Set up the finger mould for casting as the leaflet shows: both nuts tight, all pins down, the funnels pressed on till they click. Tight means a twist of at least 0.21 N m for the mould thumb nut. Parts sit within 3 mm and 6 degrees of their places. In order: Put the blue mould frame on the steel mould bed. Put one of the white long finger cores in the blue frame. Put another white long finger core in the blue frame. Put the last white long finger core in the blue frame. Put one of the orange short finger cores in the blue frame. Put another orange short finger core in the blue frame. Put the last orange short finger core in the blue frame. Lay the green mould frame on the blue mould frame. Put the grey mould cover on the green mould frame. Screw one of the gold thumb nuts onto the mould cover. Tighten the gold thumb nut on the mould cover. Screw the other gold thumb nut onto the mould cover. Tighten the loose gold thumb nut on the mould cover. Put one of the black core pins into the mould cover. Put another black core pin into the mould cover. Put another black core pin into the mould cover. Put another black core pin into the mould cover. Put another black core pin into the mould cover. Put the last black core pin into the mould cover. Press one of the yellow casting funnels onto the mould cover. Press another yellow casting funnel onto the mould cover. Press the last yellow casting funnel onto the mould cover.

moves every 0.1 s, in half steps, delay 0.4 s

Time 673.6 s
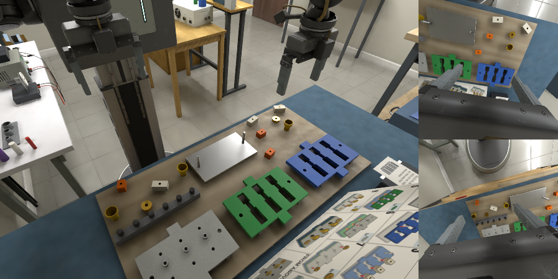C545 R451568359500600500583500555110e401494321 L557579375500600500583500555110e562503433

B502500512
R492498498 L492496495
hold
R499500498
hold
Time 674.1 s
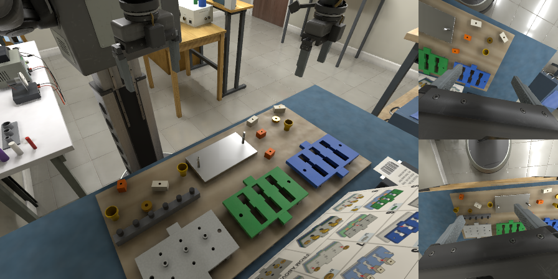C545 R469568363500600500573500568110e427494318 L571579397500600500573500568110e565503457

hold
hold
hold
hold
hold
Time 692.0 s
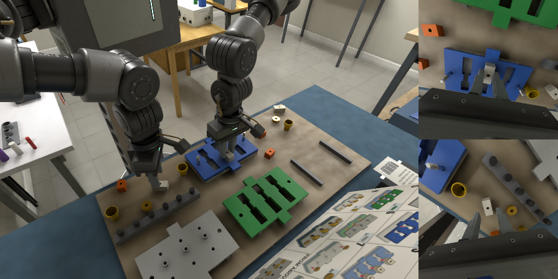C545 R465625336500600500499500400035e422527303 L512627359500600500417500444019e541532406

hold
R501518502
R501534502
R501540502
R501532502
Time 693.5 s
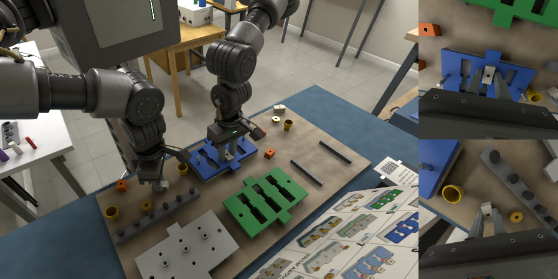C545 R465633336500600500498500400020e423534303 L512630359500600500418500443028e541534406

R504456502500502500500 L511458514500494500500
R509436506500506500500 L525448529500486500507
R526414512500520500500 L547450554500476500500e551456553
R548404522500536500500 L563458574500466500500e561452570
R575412532498554501500e555434541 L575470585500460500500e568460581
R592432540499568503500e576436557 L577478589501460502500e567476591
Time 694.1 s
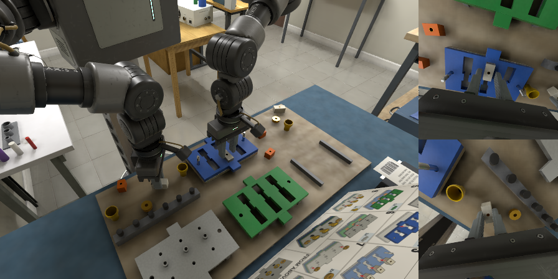C545 R466629336500600500497500400019e423531303 L513626360500600500419500442028e542531407

R607464545501578502500e592462566 L577486589501460502500e562488594
R612494546500582500500 L576490587500460500500
R603536543499576498500 L573496586500458500500
R586564537499564498500 L572498585500460500500
R557578524499544498500 L575502585503458501500
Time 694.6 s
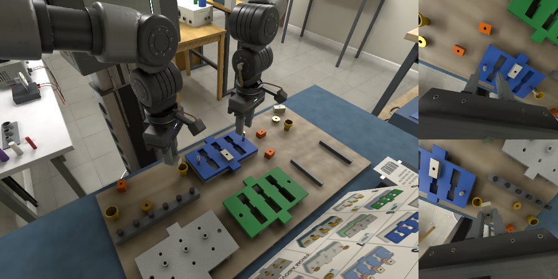C545 R478609341500600500465500406019e432516310 L527616376500600500437500423035e556522424

R531570512499524498500 L575506585503460501500
R511552503 L574510586502460499500e529506597
R500532500 L571516586500460500500e522510599
R497516499 L569524582500462500500e519518596
L562532575500466500500e513526583
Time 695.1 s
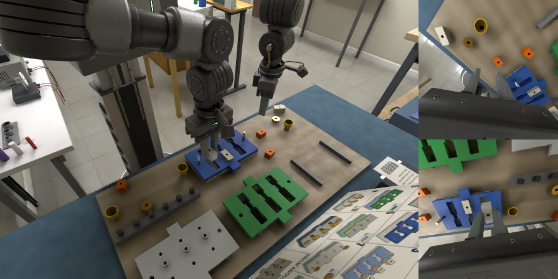C545 R501617351499600500420500440019e452524324 L545615397500600499466499406035e569522448

R500502500 L547534554500474500500e507522554
L529530532502484499500e504518530
L513522513e503514512
L502514503e502510503
Le501502497
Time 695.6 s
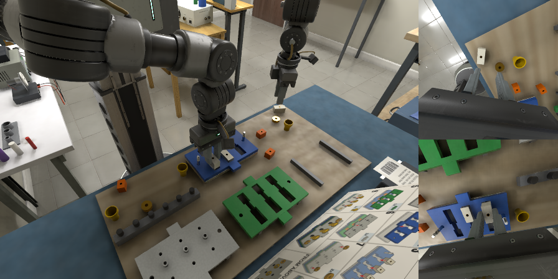C545 R502625351500600500418500443019e453530325 L562620417500600500498500400035e574526471

L500502500
hold
L500500500
hold
R500500500502502499500
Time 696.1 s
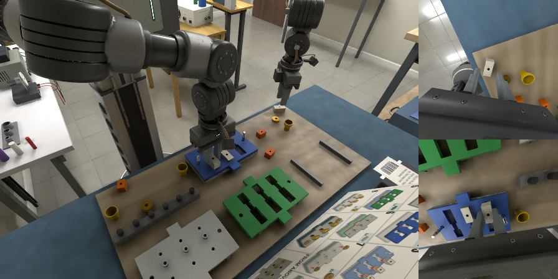C545 R502625351500600500418500443019e453530325 L566625421500600500505500400035e574529475

R501504502
R501506502500502500500
R501508502
R500508500
R498508501
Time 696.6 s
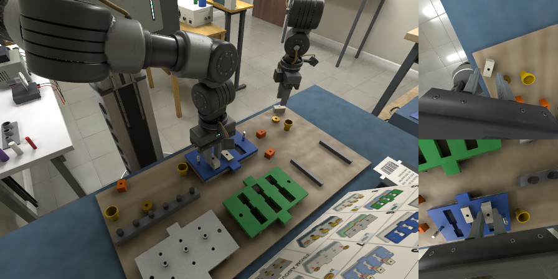C545 R502625351501600500417500444019e453530325 L566625421500600500505500400035e574529475

R498508501
R498512501
R500512500
R500512500
R500508500
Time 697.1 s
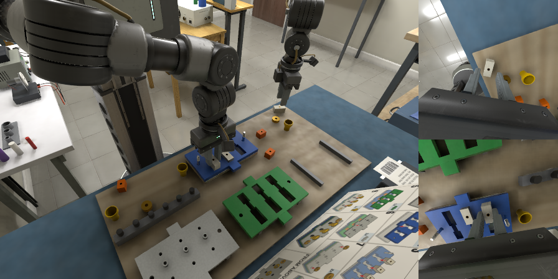C545 R502627352500600500417500444019e454531325 L566625421500600500505500400035e574529475

hold
hold
L499518498
L499536498
L497542499498498501500
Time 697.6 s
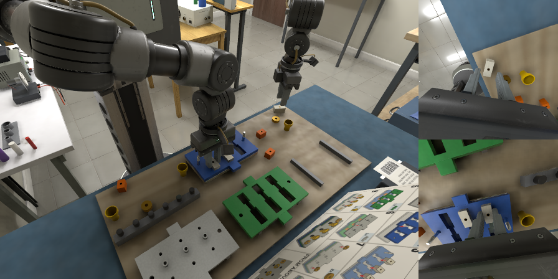C545 R502629352500600500417500444019e454533325 L566625421500600500505500400035e574529475

L500532500
L498520501
L500510500
hold
L500502500
R500502500500500500515 L500500500500500500465
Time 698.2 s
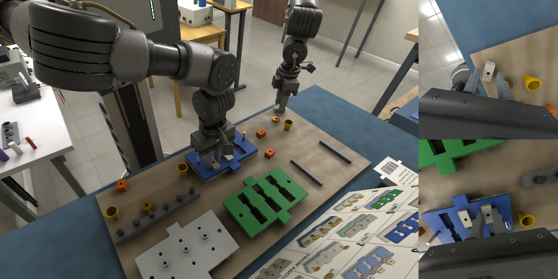C545 R502629352500600500417500444019e454533325 L566632421499600500506500400035e575533474

R500502500500500500509
hold
hold
hold
hold
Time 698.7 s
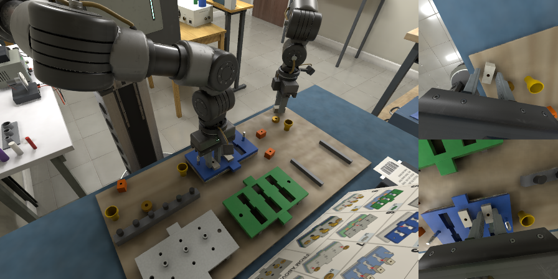C545 R502629352500600500417500444023e454533325 L566633421500600500506500400035e575534474

R500496500
R500486500 L498490501
R500472500 L498478501
R500450500 L496460498500502500500
R495434499500502500500 L492444491500506500500
R478442495500504500500 L479424473502514499500e496448481
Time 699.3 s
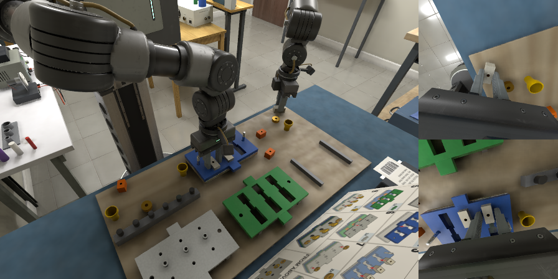C545 R502630352500600500417500444028e454533325 L566633421500600500506500400019e575534474

R452462490500508500507e463468471 L467416457502522499500e492438463
R420482481500514500500e442480451 L452420440502532499500
R396492472501518502500e426488440 L443434429500536500500
R385498469501520502500e417482440 L440452424500538500500e475448417
R381502469501520502500e414474447 L443464425500540500500e471452414
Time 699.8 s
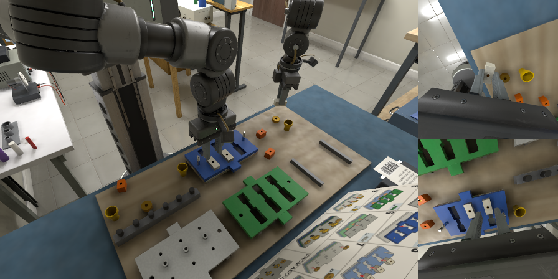C545 R501618352500600500416500445028e452526324 L564623419500600499502499400019e574528474

R380504472500520500500e411482449 L442476428500540500500e469464414
R380508472501522502500e406496449 L442482428500540500500
R382512471501522502500e404508453 L441490426500540500500
R382518471501520502500e399514456 L440496424500540500500
R390522473500518500500e403520463 L440506424498538501500
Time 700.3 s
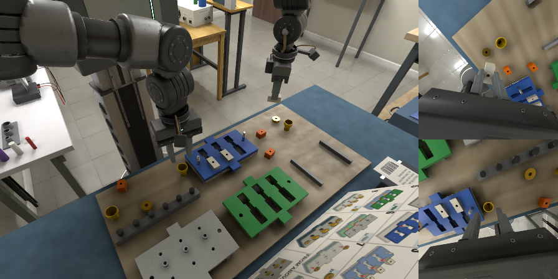C545 R478616345501600500410500457035e435521311 L552608403500600500473500404019e569515456

R399526477500518500500e411526472 L441512426498538501500
R426526482501514502500e432522480 L442522428498540501500
R453526489501508502500e459524490 L445534428500540500500
R478518495 L449554431500536500500
R490514499 L455570441500530500500e457556430
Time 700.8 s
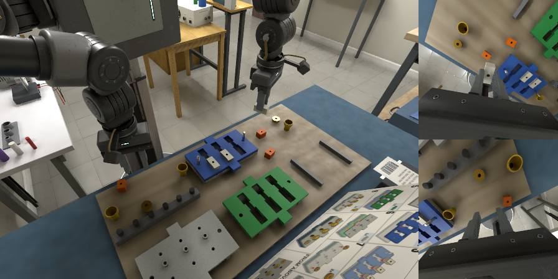C545 R450619339501600500404501473035e411523300 L538606385500600500443500418019e561512436

L469568460497522499500e475558455
L483554480497512499500
L496536493
L500522500
L501512502
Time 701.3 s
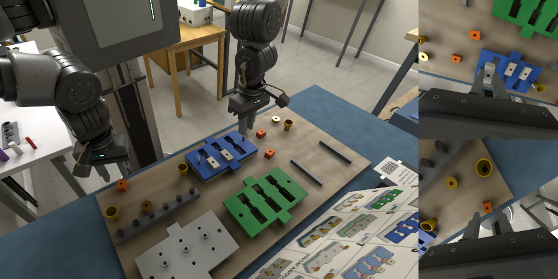C545 R438625336500600501402500480035e401527297 L525616368500600501421500439019e550519417

L498506501
L500502500
R500500500
hold
hold
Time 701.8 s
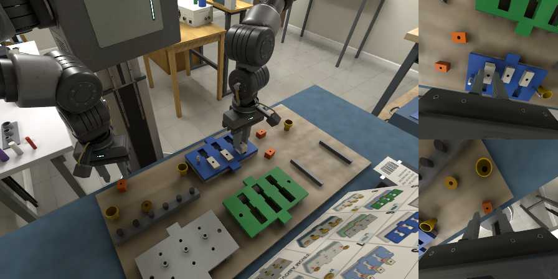C545 R438625336500600501402500480035e401527297 L523625366500600499418500443019e548526414

L498500501
L499504503
R500500500 L499506503
L499508503
L500508500
L500508500
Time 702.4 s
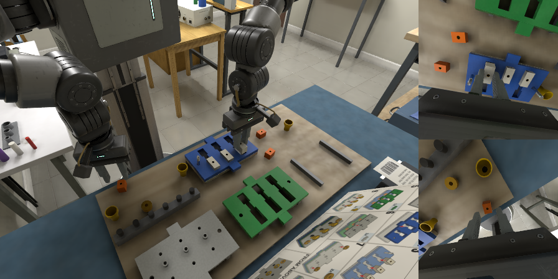C545 R438625336500600501402500480035e401528297 L523625366500600499418500443019e548526413

L500508500
L500510500
L500512500
L500514500
L498510501
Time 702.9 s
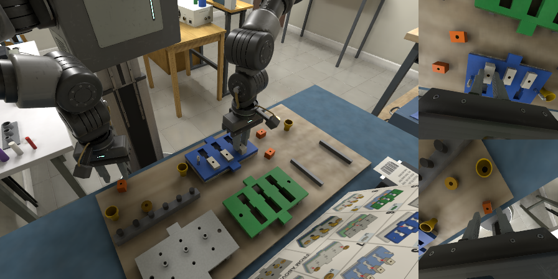C545 R438625336500600501402500480035e401528297 L523627366500600500418500443019e548528413

hold
hold
R503518501500502500500
R505534501
R504540502
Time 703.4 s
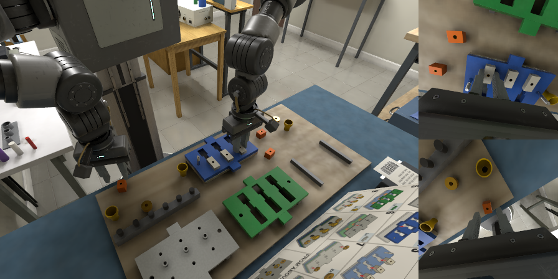C545 R438625336500600501402500480035e401528297 L523629366500600500418500443019e548530413

R501532502
R500520500
R500512500498500501465 L500502500500500500514
L500502500500500500509
hold
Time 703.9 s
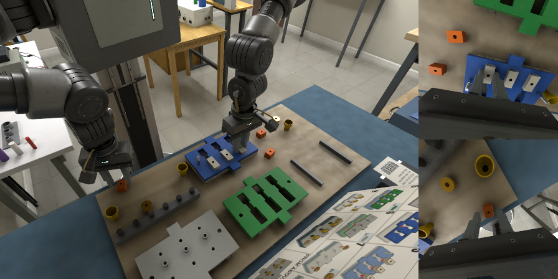C545 R439631336500600501402500481035e402532297 L523629366500600500418500443019e548530413

R500500500
hold
hold
R500498500 L500496500
R500490500 L500486500
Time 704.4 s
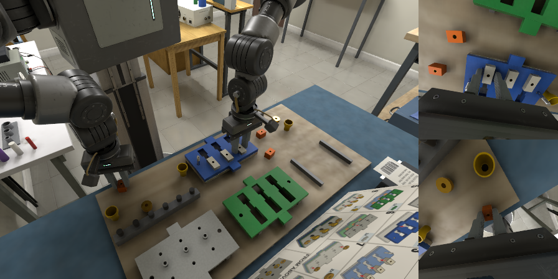C545 R439633336500600500402500481020e403534297 L523630366500600500418500443028e548530413

R504480502 L500470500
R518468510500496500500 L501448502
R540462523500492500500 L502436503500496500500
R571460536500484500500e580464524 L511446510500480500500
R596468547500480500500e603468536 L521470523501458502507
R614474553500476500500e614474545 L535490535501432502500
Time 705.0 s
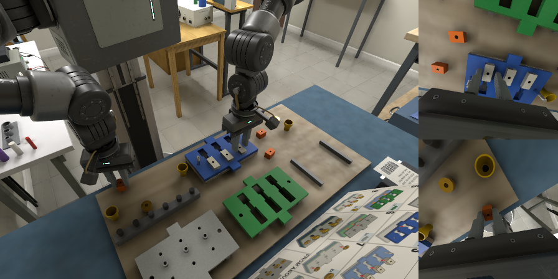C545 R439631336500600500402500480019e403533297 L523626366500600500418500443028e548528413

R616482556500476500500e611484552 L542500542501414502500
R617486558502476499500e604490556 L546504545500406500500
R614492557501476497500e597496560 L541506545500404500500
R613496555499476498500e597500567 L542508547502402499500e532508546
R610502555499478498500e590504572 L542514547503402501500e529496543
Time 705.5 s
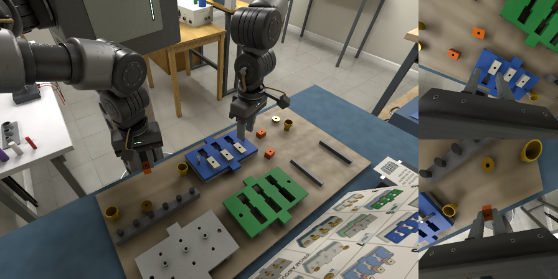C545 R459623346500600500406500466019e422526304 L527617371500600500440500420035e552523419

R596506547500482500500 L545516543500408500500e527502544
R573512535502484499500 L539522542500414500500e526516543
R543514521 L530522531500434500500e521522534
R520514509499496498500 L520522521500454500500
R503512501 L508516509500476500500
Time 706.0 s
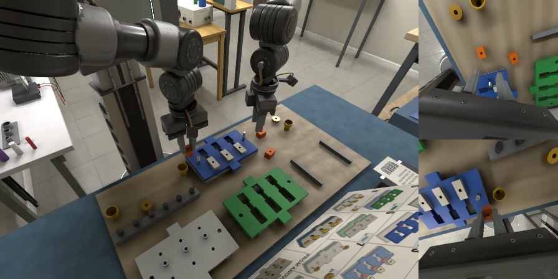C545 R486622359500600500414500449019e447525319 L538619381500600500516500401035e561525430

R499508498 L502512503
L501506502500498500500
hold
hold
hold
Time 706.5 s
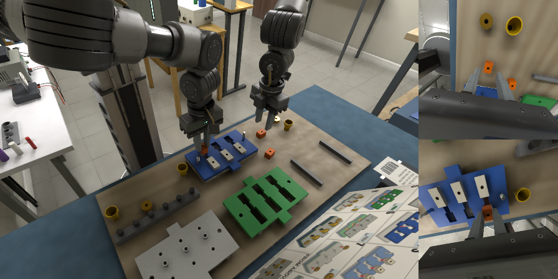C545 R494625363500600500417500444019e455527327 L543624387500600500556500417035e565529438

hold
R498502501500498500500
R499504503
R499506503
R498508501
R498508501
R500508500
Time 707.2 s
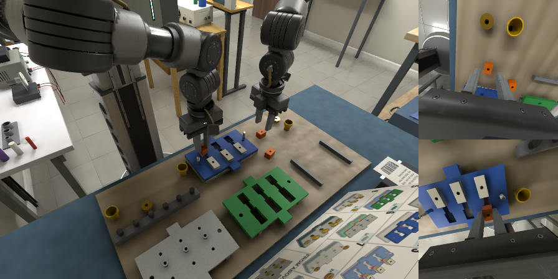C545 R494625363500600500417500444019e455528327 L543625387500600500556500417035e565530438

R500510500
R500512500
R500512500
R499510498
hold
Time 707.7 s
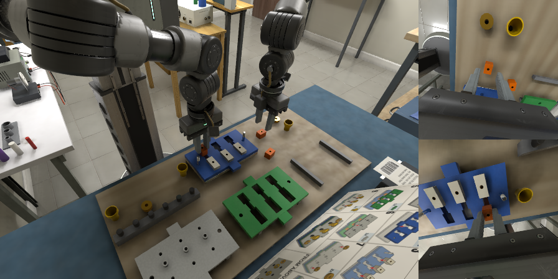C545 R494627363500600500418500443019e455529327 L543625387500600500556500417035e565530438

hold
hold
L497518499
L496536498502498499500
L497542499
